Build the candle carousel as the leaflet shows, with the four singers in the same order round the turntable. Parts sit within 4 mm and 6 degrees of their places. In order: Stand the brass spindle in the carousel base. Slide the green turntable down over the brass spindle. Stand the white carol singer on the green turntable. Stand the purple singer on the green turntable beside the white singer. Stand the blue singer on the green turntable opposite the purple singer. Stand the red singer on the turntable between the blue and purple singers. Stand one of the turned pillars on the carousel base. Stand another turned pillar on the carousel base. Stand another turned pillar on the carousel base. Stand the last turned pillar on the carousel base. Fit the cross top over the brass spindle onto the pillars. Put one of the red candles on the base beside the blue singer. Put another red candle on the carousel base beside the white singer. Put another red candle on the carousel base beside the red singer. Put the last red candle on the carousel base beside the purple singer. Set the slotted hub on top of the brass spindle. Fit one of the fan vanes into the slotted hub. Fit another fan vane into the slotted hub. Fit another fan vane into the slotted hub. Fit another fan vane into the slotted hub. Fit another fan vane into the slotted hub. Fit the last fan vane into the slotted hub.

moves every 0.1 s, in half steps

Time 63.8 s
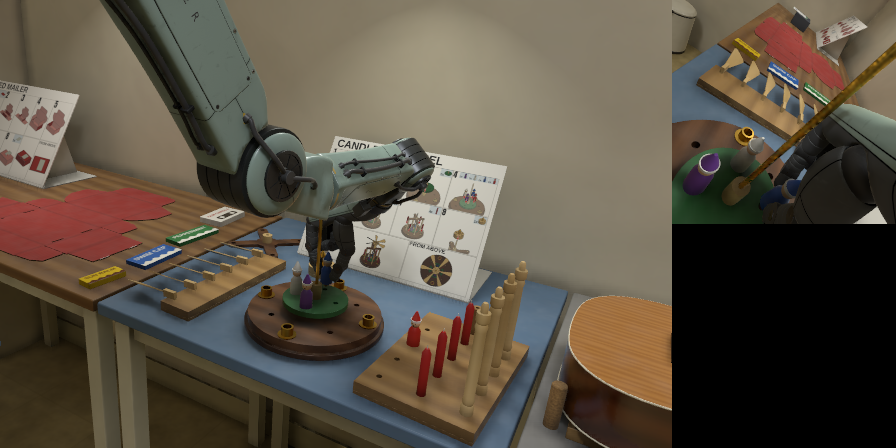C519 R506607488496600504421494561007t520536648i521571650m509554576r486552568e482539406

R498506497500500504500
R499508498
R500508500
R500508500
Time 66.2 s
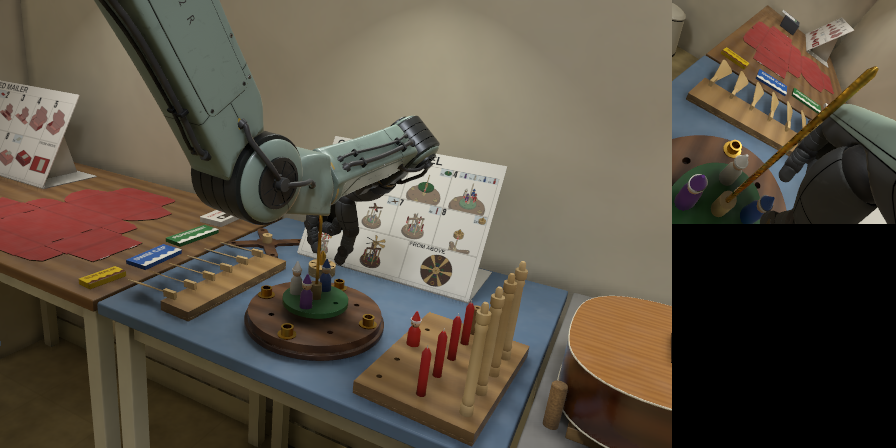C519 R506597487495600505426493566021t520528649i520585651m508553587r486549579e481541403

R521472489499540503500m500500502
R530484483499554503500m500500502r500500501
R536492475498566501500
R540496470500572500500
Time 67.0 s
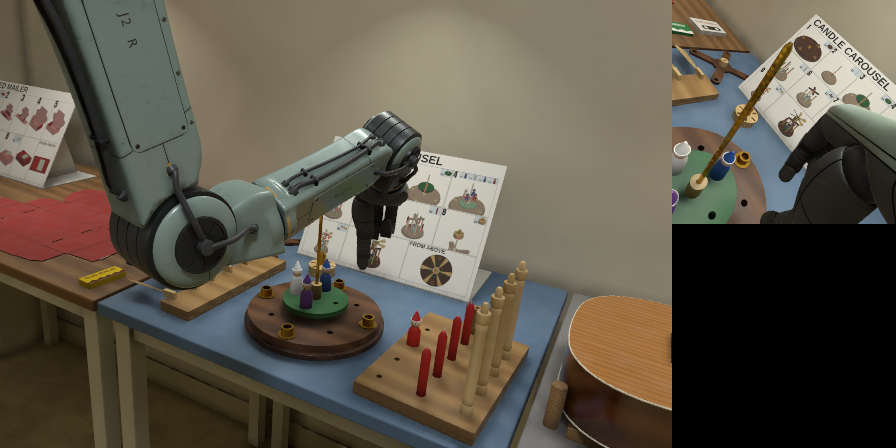C519 R522593477499600507516494598021t520528649i520585651m508552589r486548580e466551382

R537504469499570498500
R537504469499568498500
R536506470499566498500
R534506471499564498500
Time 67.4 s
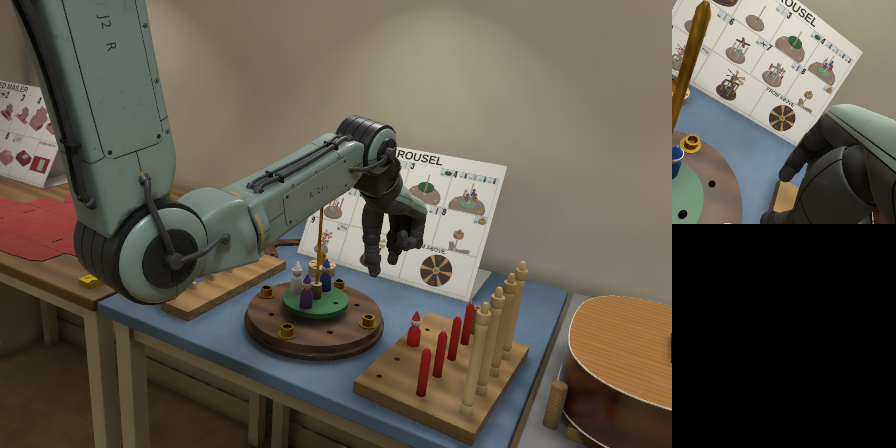C519 R530594471502600506563494577021t520528649i520585651m508552589r486548580e460553377

R532506472499564498500
R532508472499564498500
R532510472497564499500
R532512475497566499500
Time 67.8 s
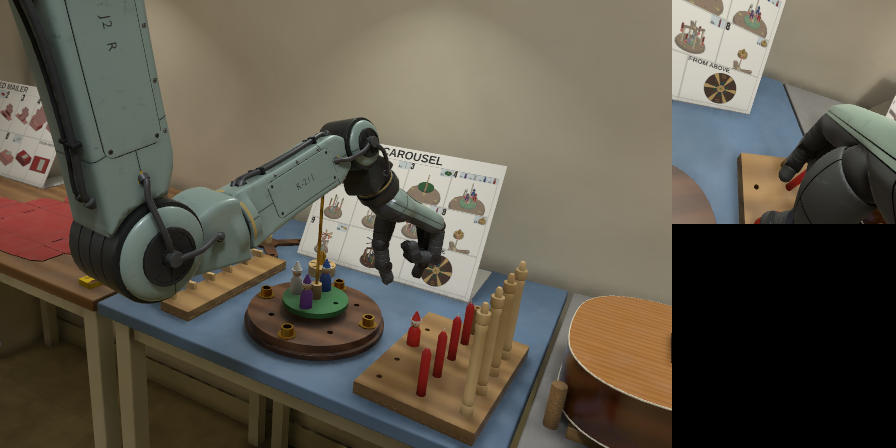C519 R538595465504600505592495538021t520528649i520585651m508552589r486548580e459553377

R528516477497566499500
R526520481497562499500
R521524484494558499500
R514532489494550499500
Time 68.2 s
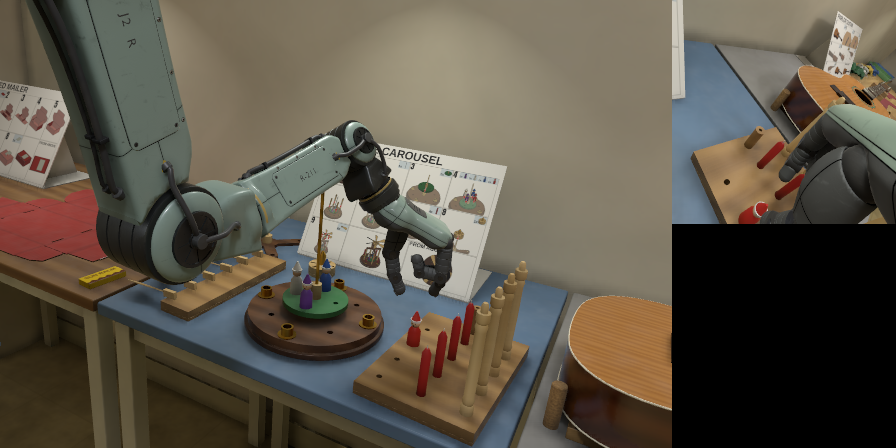C519 R544600461505600501600495492021t520528649i520585651m508552589r486548580e462551384

R509536492496538500500
R505534497496522500500
R503526501
R500516500500500500500
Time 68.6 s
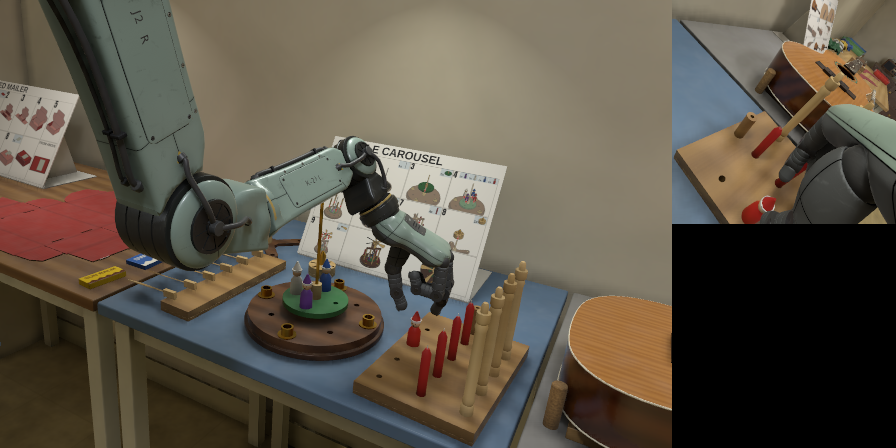C519 R545607460505600499598495479021t520528649i520585651m508552589r486548580e465550390

hold
hold
hold
R499516498
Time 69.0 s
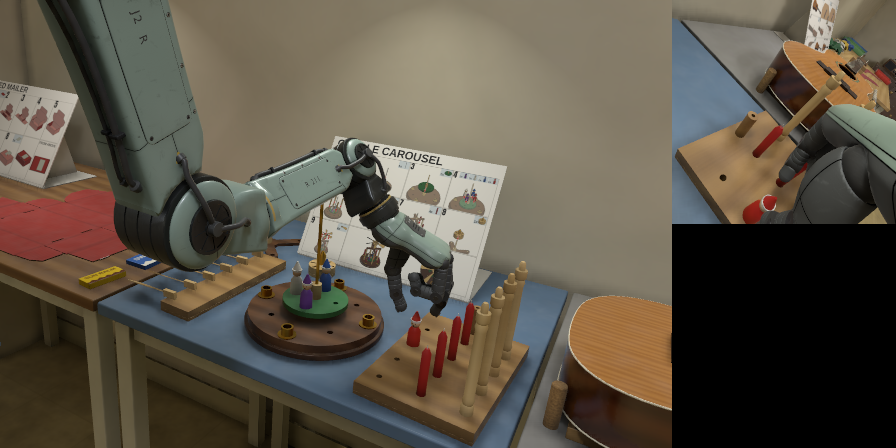C519 R545607460505600499598495479021t520528649i520585651m508552589r486548580e465550389

R499534498
R501544497
R501542497
R499536498500500500500
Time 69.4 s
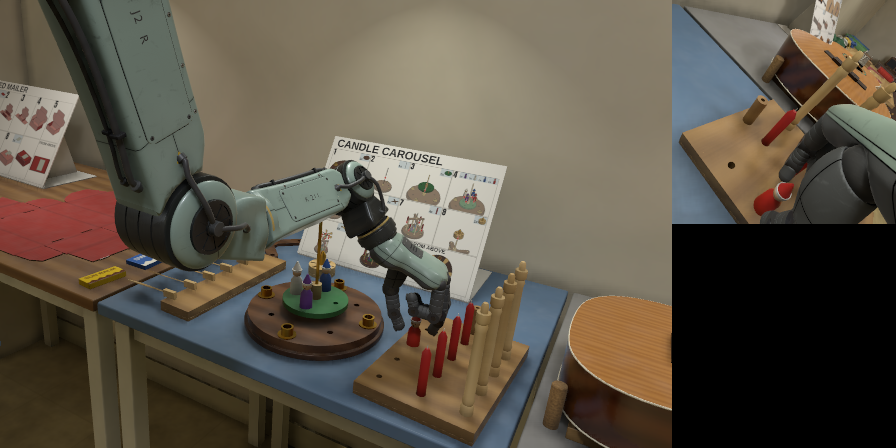C519 R545617459505600499598495479021t520528649i520585651m508552589r486548580e465550389

R500526500t500502500i501496499
R501514502t500505500i501493500
hold
R500500500t500504500i500495500
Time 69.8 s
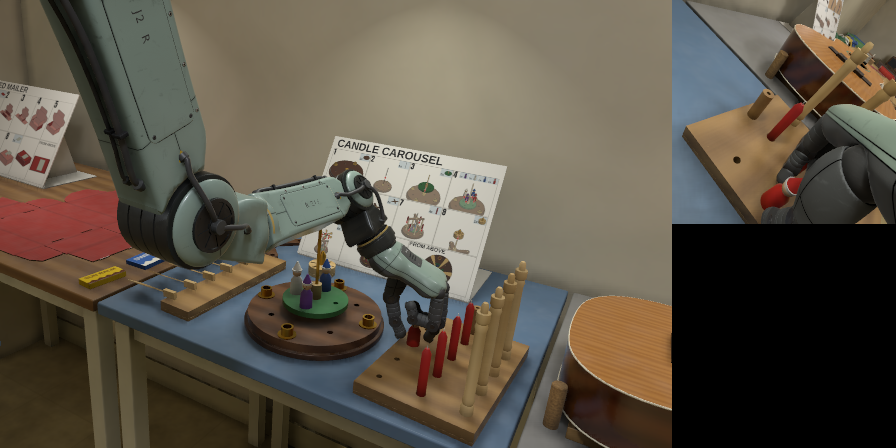C519 R545619459505600499598495479014t520532649i521579651m508553590r486548580e465550390

Rt500504500i501494500
Rt500504500i501494500
Rt500504500i501494500
Rt500501500i500496500
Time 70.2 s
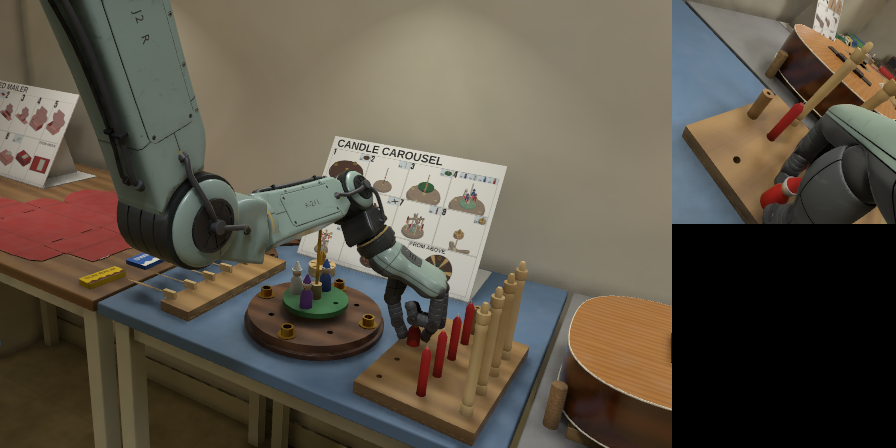C519 R545619459505600499598495479008t520536649i522574651m508553590r486548580e465550390

Rt500503499i500495498m500500499r500500499
Rt501507498i501492497m500500496r500500497
R500500500t501511497i502490496r500500496
R500496500m500500496
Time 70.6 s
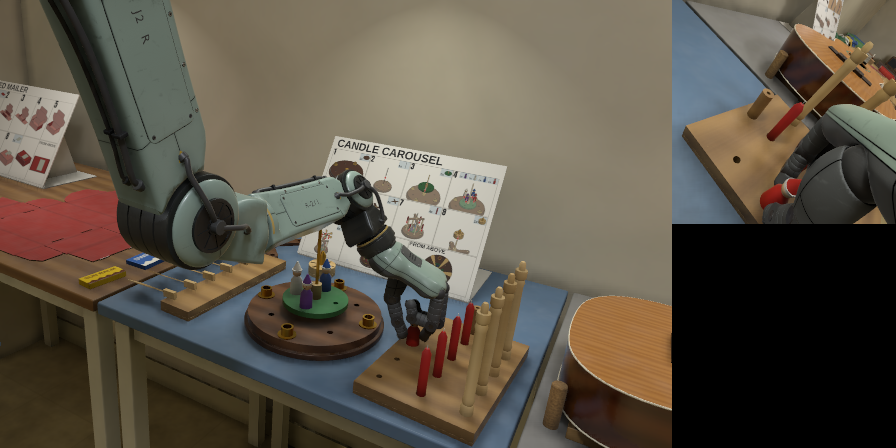C519 R545619459505600499598495479007t520536649i522572650m508553587r486548577e465550390

R501490502m500500496r500500497
R500484500m500500496r500500497
R499478498500498500500i501491498m500500496r500500497
R497470499500492500500m500500496r500501497
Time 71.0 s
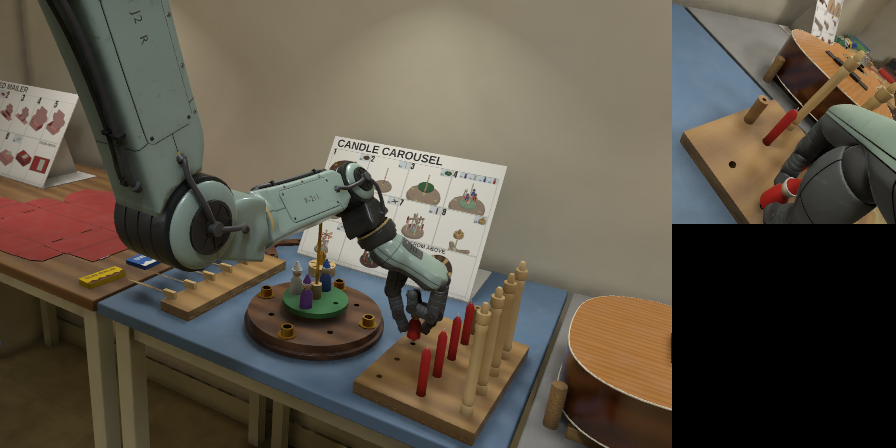C519 R545615459505600499598495481007t520536648i522572650m508553581r487548573e465550389

R497464499500484500500r500501497
R490470499503468501500m500500497r500501497
R482476502503450501500m500500497r500501497
R474478507503440501500
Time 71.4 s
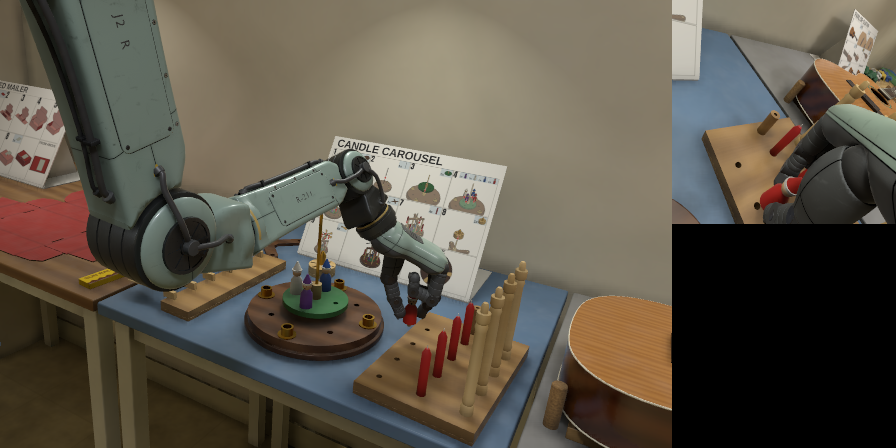C519 R541609460505600502599495510007t519536648i522572650m508553577r486550569e461552382

R468480513503438501500m500501498r500501498
R463484516502438499500
R457486522502436499500
R452488526501436502500
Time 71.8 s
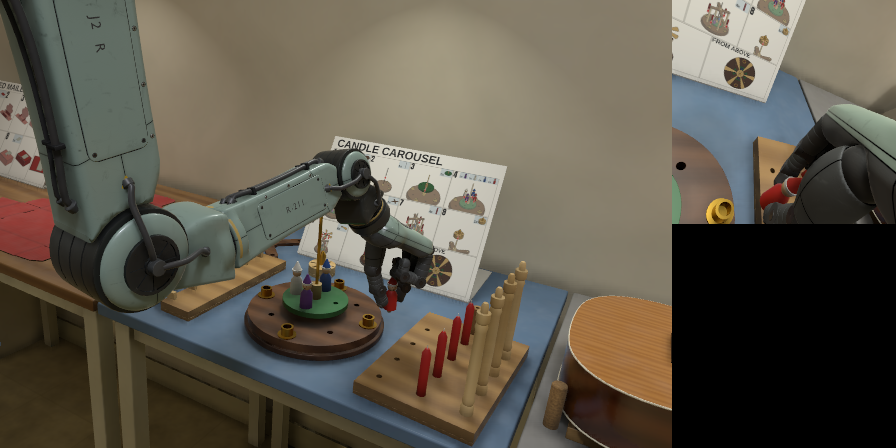C519 R532605464504600504583495555007t519536648i522572650m508554576r486551568e456554373

R451490527501436502500
R450492529500436500500
R447494529500436500500
R446494530500434500500
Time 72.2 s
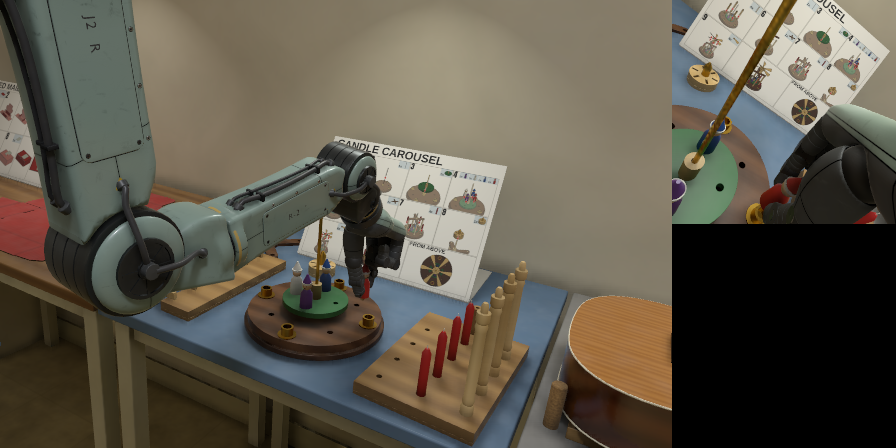C519 R520603470503600504546495588007t519536648i522572650m508554576r486551568e455554372

R452496528501440502500
R458502524499446503500
R466508521499456503500
R475514516501468502500
